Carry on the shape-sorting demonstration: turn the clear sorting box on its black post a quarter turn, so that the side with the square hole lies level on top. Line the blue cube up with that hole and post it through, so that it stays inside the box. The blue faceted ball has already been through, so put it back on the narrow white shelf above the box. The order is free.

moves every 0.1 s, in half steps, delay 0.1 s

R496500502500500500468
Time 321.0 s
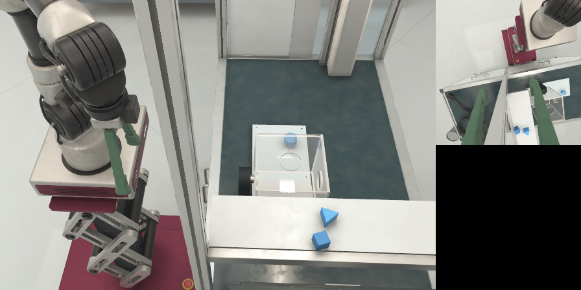C552 R453668370500600501505499600096e394596436

R505504506
R521512516498500499460
R541526532497500500460
R559538545497500500460
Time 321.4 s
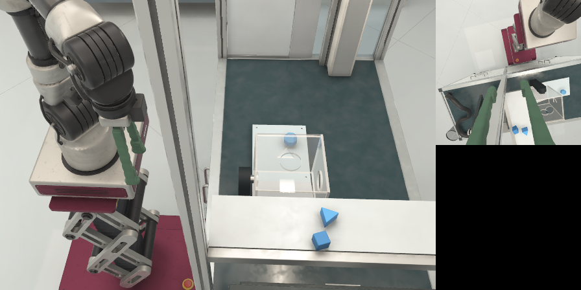C552 R460672375499600500505500600031e394596437

R571548555497500500460
R576550556496500499500
R577550557
R571548555497500498500
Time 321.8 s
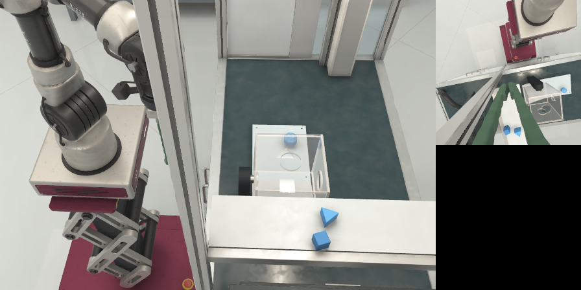C552 R477683387499600497505503600000e399596434

R570548554497500498500
R570548554497500498500
R571548555
R571546555497498498500
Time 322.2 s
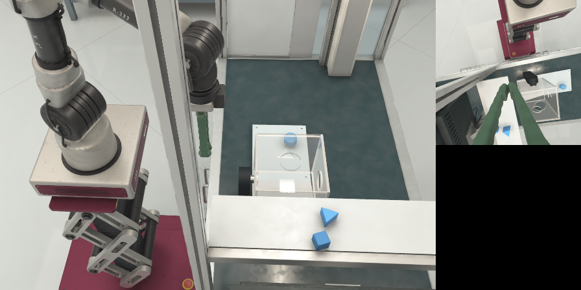C552 R494694399499600494505506600000e409597431

R571544555497498498500
R573546556497500498500
R573548559497500498500
R570548557496500499500
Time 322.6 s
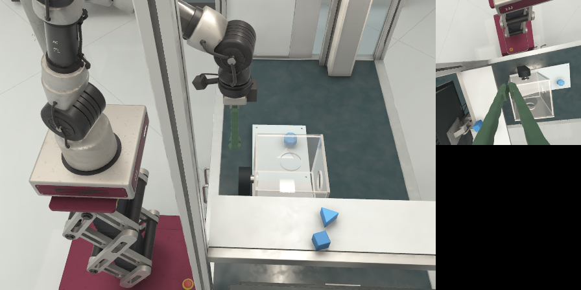C552 R508704410499600492505508600000e424600428

R570546557
R572546558497500498500
R573548556
R571550552497498498500
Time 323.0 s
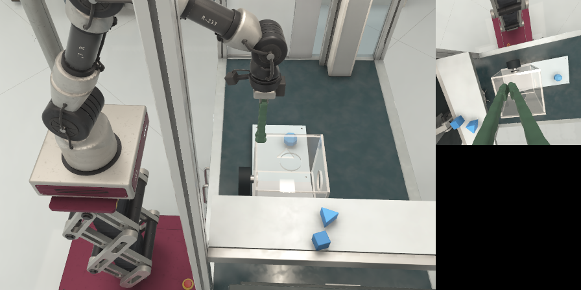C552 R524714422498599489505511599000e442606429

R566554549
R555558543498500499500
R545562537
R537564531
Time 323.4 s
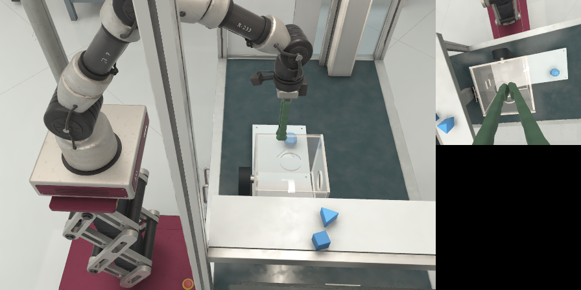C552 R538728432498599487505513599000e458616433

R526552522
R513534513
R505518506
R499506502
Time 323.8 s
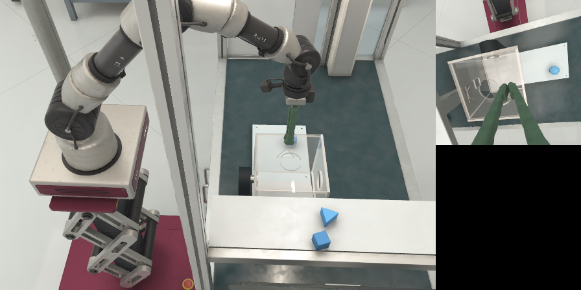C552 R542737435499599488505513599000e464621435

hold
hold
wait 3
R494496501
hold
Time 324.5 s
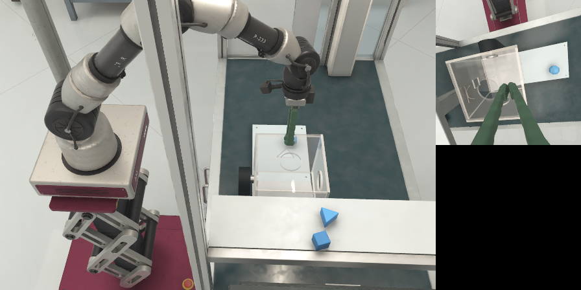C552 R542737435499599488505512599000e464621435

hold
hold
R499504517496500499500
R501510534490500500500
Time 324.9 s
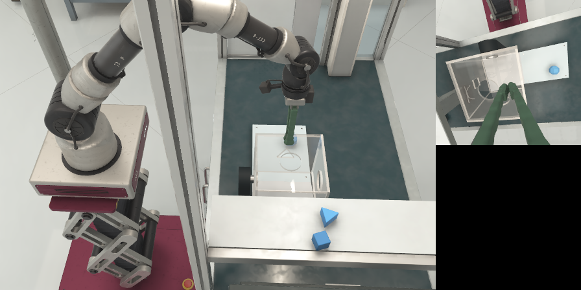C552 R542736435499599487505513599000e464621436

R502524547487500500500
R500540548486500499500
R500552546484500501500
R499556540484500501500
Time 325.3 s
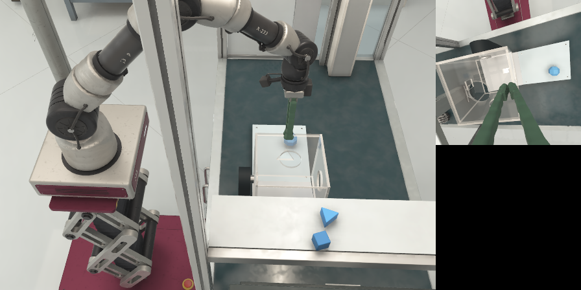C552 R543743445499598478505522597000e469627447

R500562533487500500500
R499568524487500500500
R499570514484500501500e557586537
R499574507484500501500e556592536
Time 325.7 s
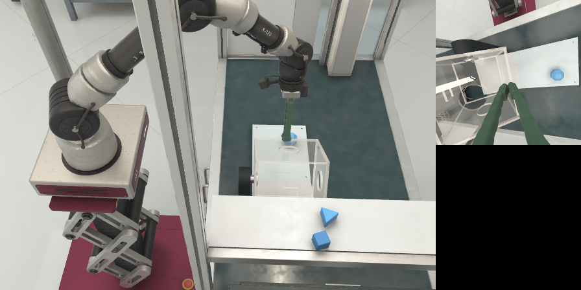C552 R543757452498595467504533594000e476637457

R500572500487500500500
R498568496487500500500
R496558489488500499500
R497552485488500499500
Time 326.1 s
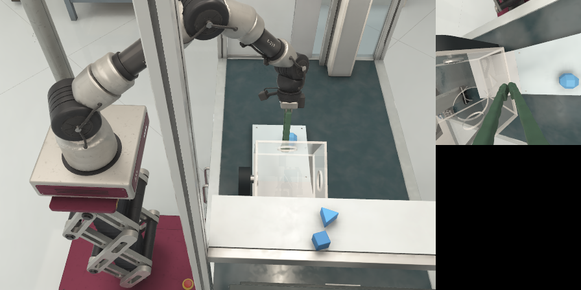C552 R544773452497590457504543590000e482649465

R498542480490500500500
R496532482493500499500
R495522486496500499500
R496514492496498499500
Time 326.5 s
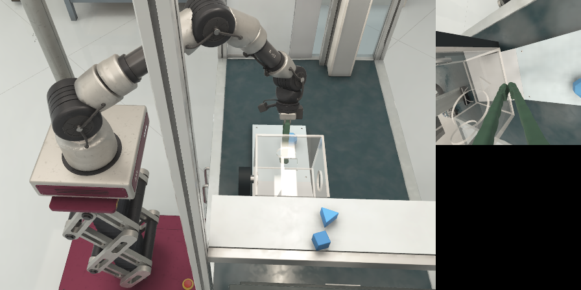C552 R544782448497587451504549587000e484656468

R496508495
R498502499500500500500
R497498500
hold
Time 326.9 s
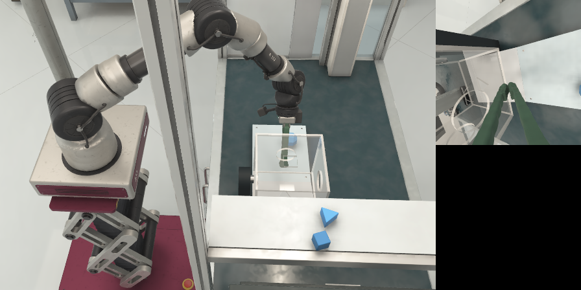C552 R544783447497587450504550587000e485657468

R496498499
R497502498
R498504493498500499500
hold
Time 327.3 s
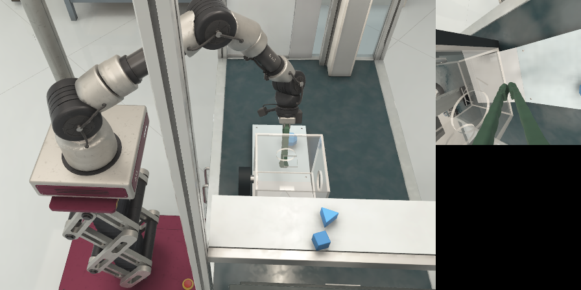C552 R544784447497587450504550587000e485658468

hold
R497498498
hold
R497498500
R497498513506500499500
R500498533513502500540
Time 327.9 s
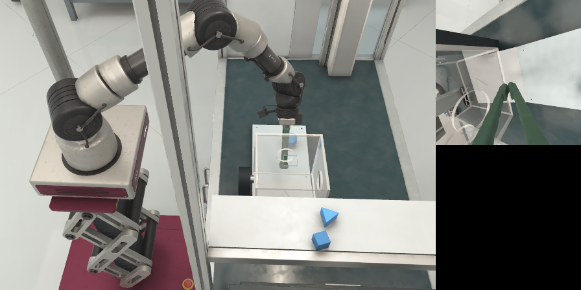C552 R544784447497587451504549587000e485658468

R504498556521502499540
R512502575528502496540
R518504585531504496540
R522506586532504497530
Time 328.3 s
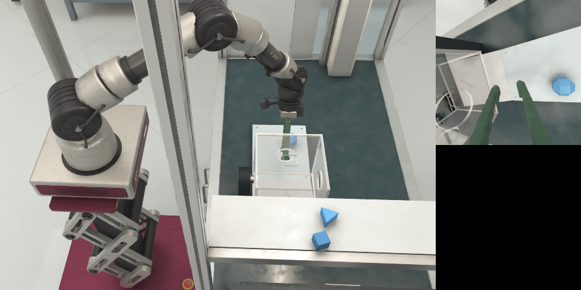C552 R547785463498595468507532595056e486657465

R524506584534504499500
R522506583534504496500
R521504574531502496500
R516502561525502497500
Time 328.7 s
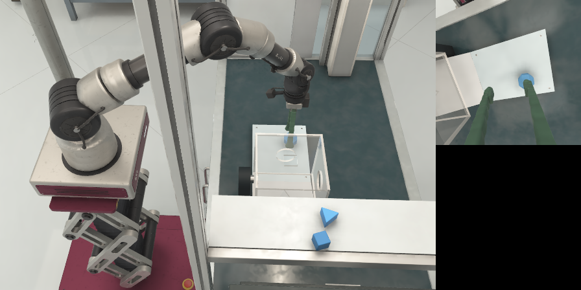C552 R553786480499600491510509599070e489660460

R513502545520502498500
R505500529513500500500
R500498513506500499500
R496498505
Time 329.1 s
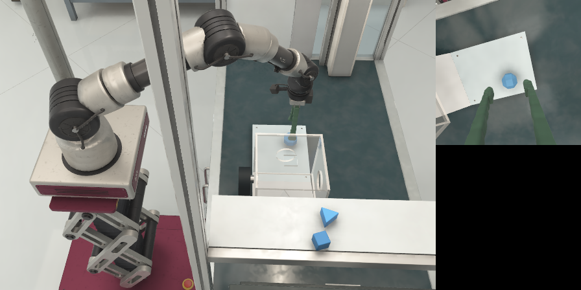C552 R555787487500600500511500599070e490662458

hold
hold
R496522502500500500494
R496546502
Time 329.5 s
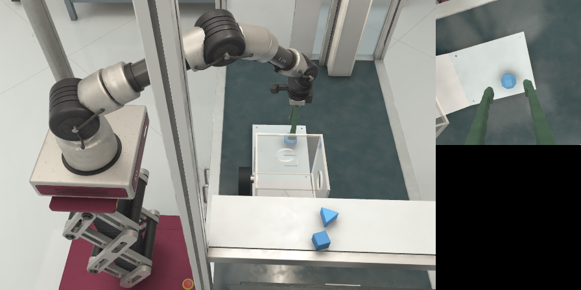C552 R555788488500600501511499599064e490663458

R497562500
R497564500501500498500
R496552499
R496534499
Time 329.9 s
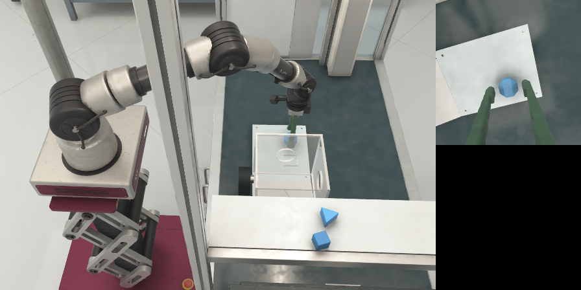C552 R555802488499600501511499599064e493673459

R497516500
hold
hold
R496496499
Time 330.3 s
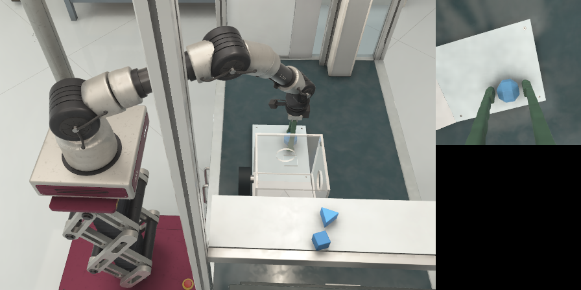C552 R556804488500600501511499599064e494675460

R496496499500500500466
hold
hold
hold
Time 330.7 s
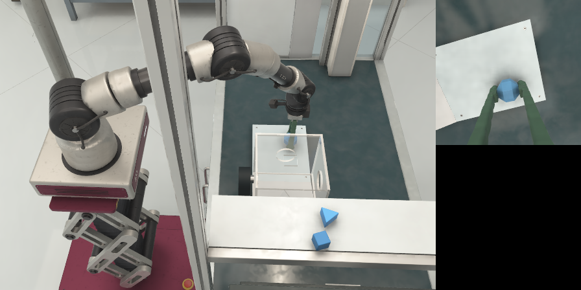C552 R555804488499600501511499599044e494675459

R494496501
R496478502e509528489
R497452500
R496422492500502500500
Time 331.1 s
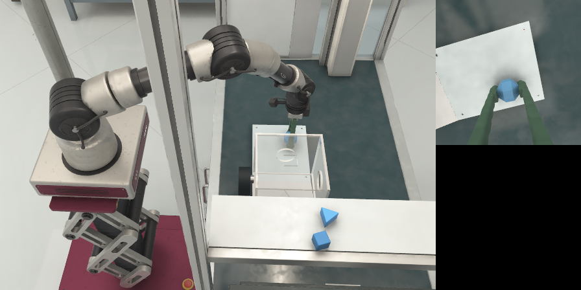C552 R556797487500600501511499599044e493671458

R494402485500504500500
R494394478500506500500
R492398468499510502500
R491398463499512502500
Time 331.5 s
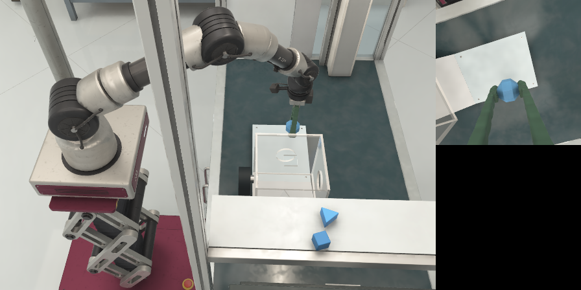C552 R555778483501600501516499599044e488654454

R486400459499512502500
R486400459500512500500
R486400459500514500500
R487400457499514502500
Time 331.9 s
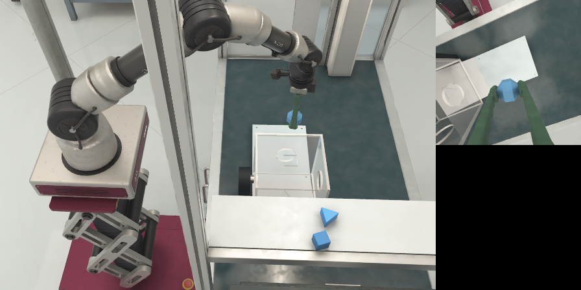C552 R553756474501600501526498597044e479638447

R487404457500512503500
R488402447499514502500
R483410437499514502500
R481418427500514500500e495490458
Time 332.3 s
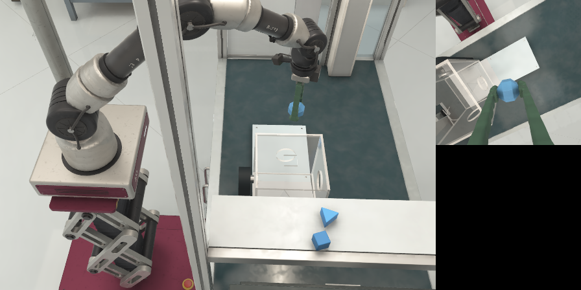C552 R551736462501600501536499593044e470627441

R480426418500514500500
R479444410499514502500
R477460406500514503500
R478472402500512503500
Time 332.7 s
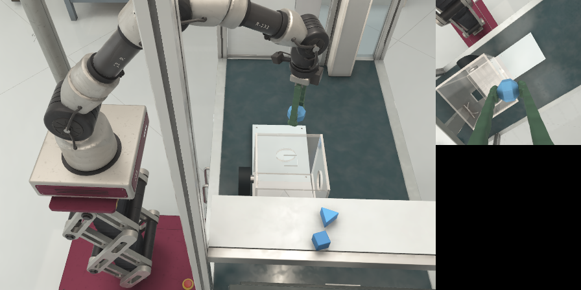C552 R546724443500600501545499589044e462619432

R479476393500512500500
R476482393500514500500
R477482396500514500500
R477484399499512502500
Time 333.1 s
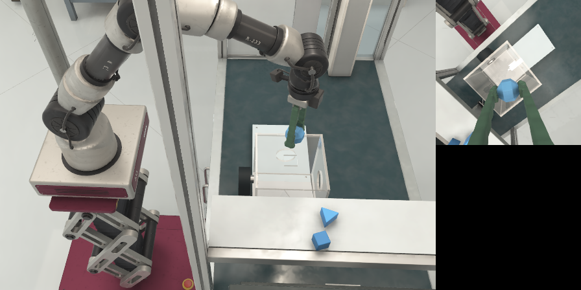C552 R542719418500600502555498584044e456616423

R477484396497512500500
R476482393498512499500
R476482393500512500500
R476492393500514500500
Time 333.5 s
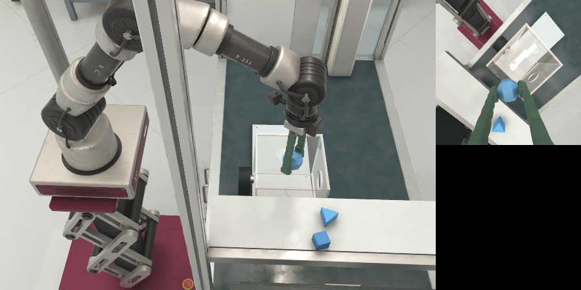C552 R538716397500600501561499579044e453615415

R479504400500512500500
R479518410498508499500
R480528424
R486530449
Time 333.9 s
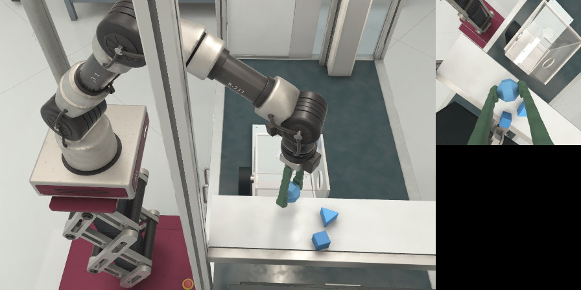C552 R534720377501600501566499575044e453618407

R492522471
R496510489
hold
hold
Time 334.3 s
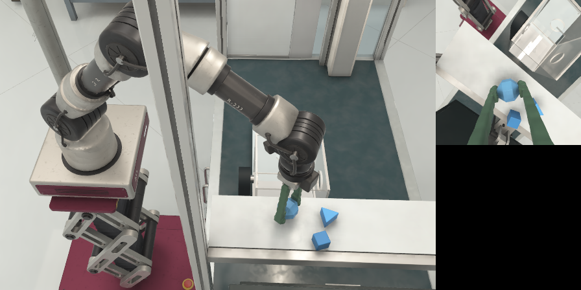C552 R534723374501600501566499575044e454619405

hold
R496510502
R496520502
R497522500e540538481
R497518500
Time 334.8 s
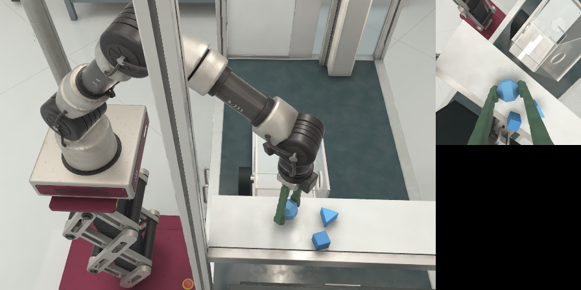C552 R534726374501600501566499575044e455620404

R496510499
R496502499500500500526
hold
R497500500
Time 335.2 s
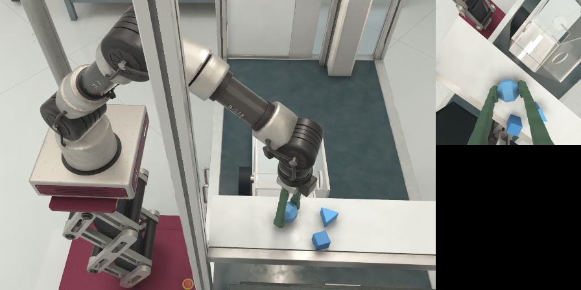C552 R534728374500600501566499575063e455620403

hold
hold
hold
R496480499
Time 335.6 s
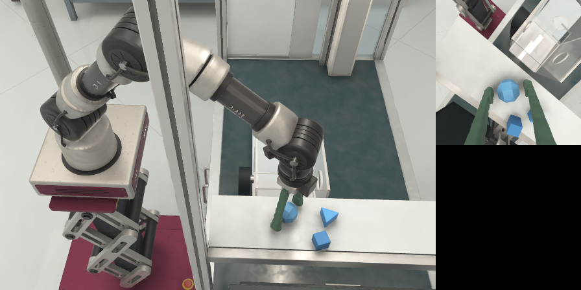C552 R534728374500600501566499575070e455620403

R496456499
R500430497
R505418494500502500500
R511440486500514500500
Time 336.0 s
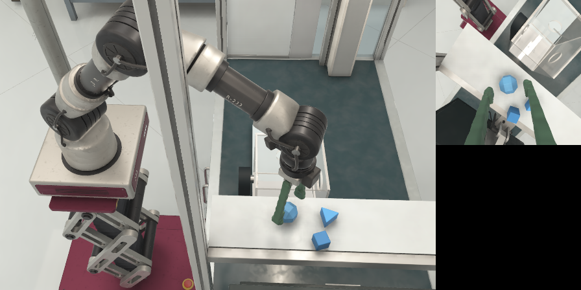C552 R534715373501600500567499575070e453618405

R516468479498526499500
R522488474497532498500
R525498474497534498500
R526500472497534498500
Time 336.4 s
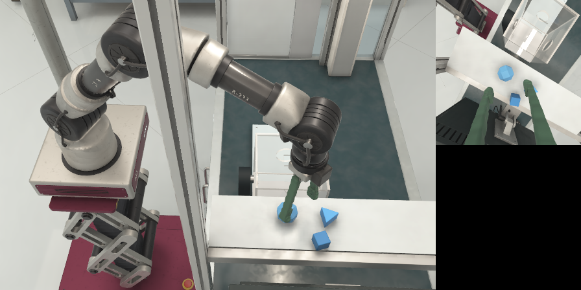C552 R541711367502600498583500555070e457621405

R528502471497534498500
R526500470497534498500
R523498470497532498500
R521500473497530498500
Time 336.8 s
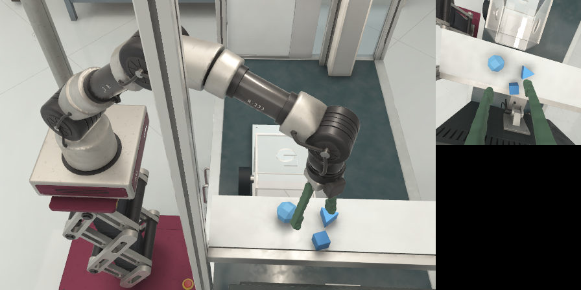C552 R546711360502600496593500536070e463627403

R518502476497526498500
R511502486497518498500
R505500491498512499500
hold
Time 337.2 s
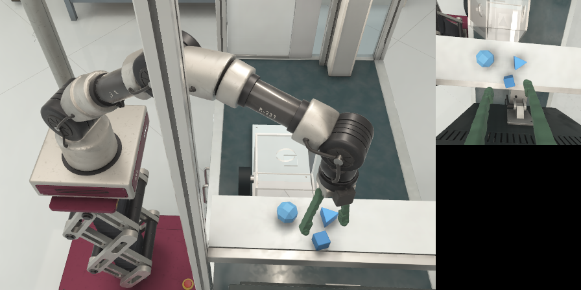C552 R550711357502600494598499521070e467632401

hold
hold
hold
R496516499498494499494
R497534498498490499482
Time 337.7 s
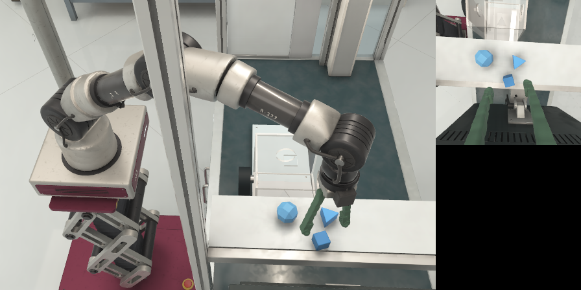C552 R550712356502600494597499522070e467632401

R498548496500490500500
R496552495500494500500
R495544496
R494530498
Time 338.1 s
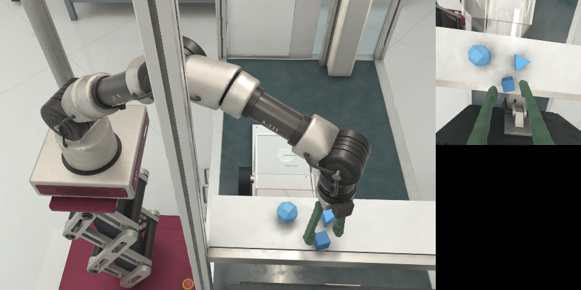C552 R551723355502600494596500527052e469635400

R496512499
hold
R494498501
hold
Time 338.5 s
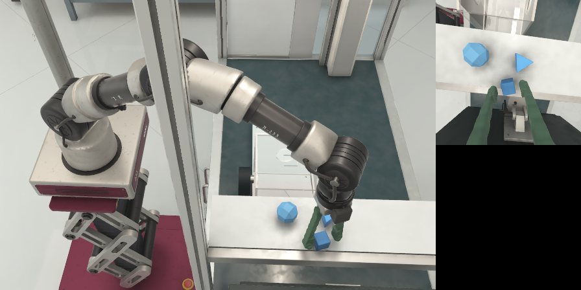C552 R551725355502600494596499527052e469635400

R494498501500498500463
hold
hold
hold
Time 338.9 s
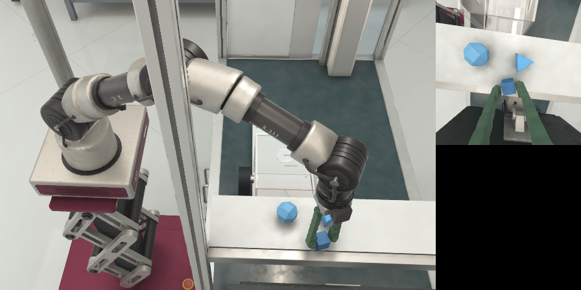C552 R551725355502600494596500528029e469635400

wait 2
R494496501
R496476502
R494450505
R489424517501502498500
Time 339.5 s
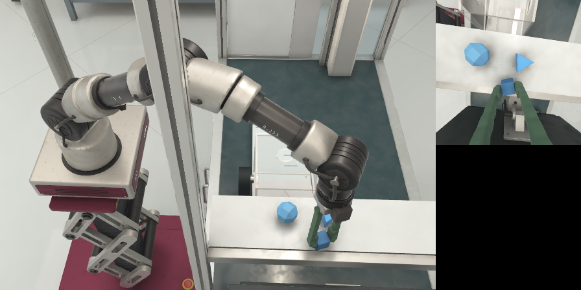C552 R551720355502600494596499528028e469634400

R486416535500506500500
R486440567500512500500
R485478597500516500500
R486498610499518502500
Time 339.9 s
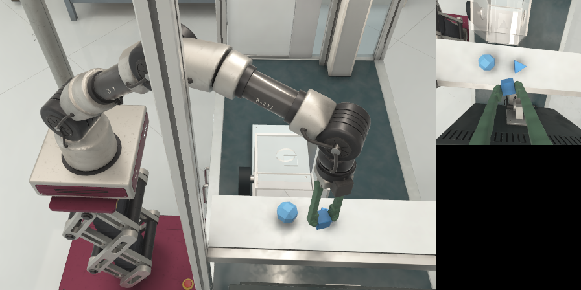C552 R549708366503600494598498522028e463625409

R486500610500518500500
R484500609502518501500
R483500611502518501500
R484504612502518501500e522512540
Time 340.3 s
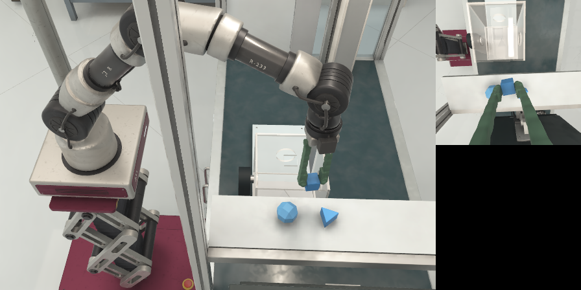C552 R546709392502600493600499507028e459618423

R484514609502518501500
R482538595500516500500
R482562585500510500500
R487574563
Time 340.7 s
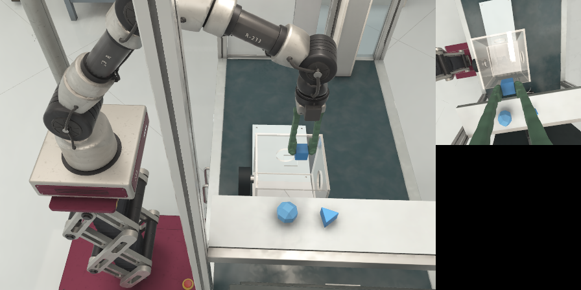C552 R543717413500600493600499496028e458616432

R490576543
R493558522
R495536514
R494516508501502498500
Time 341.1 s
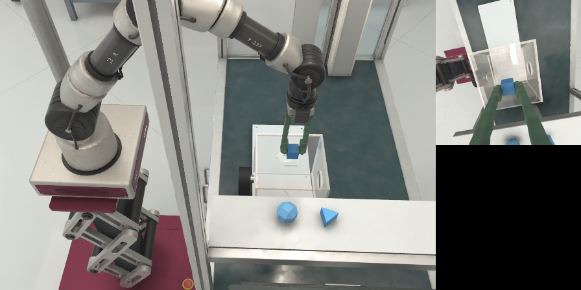C552 R542730420500600493600500495028e461618434

hold
hold
hold
hold
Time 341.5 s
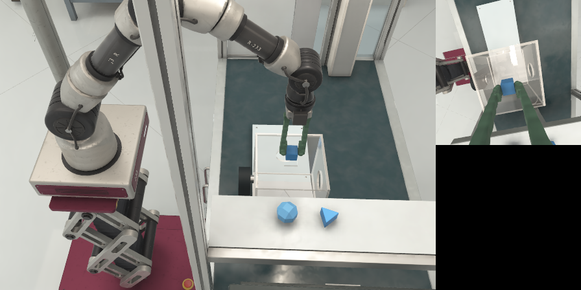C552 R542731420500600494600499494028e461618434

R497500500
R496504499
R496506499
R496508499
R497508500
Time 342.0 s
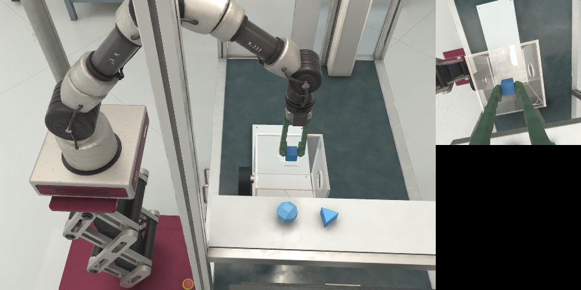C552 R542732420500600494600499494028e462619434

R497508500
R497506498
R497508498
R496508499
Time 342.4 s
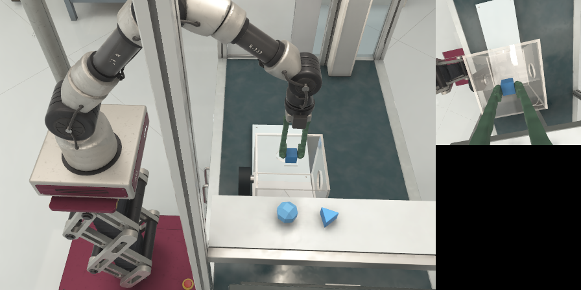C552 R542734420500600494600499494028e463620434

R497508500500498500500
R497508500
R497508500
R496506499
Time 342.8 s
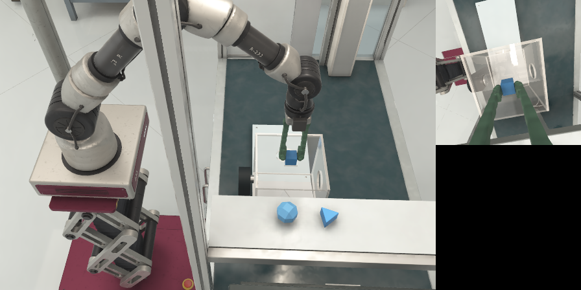C552 R542736420500600494600499495028e464621434

hold
hold
hold
R497498500500500500527
hold
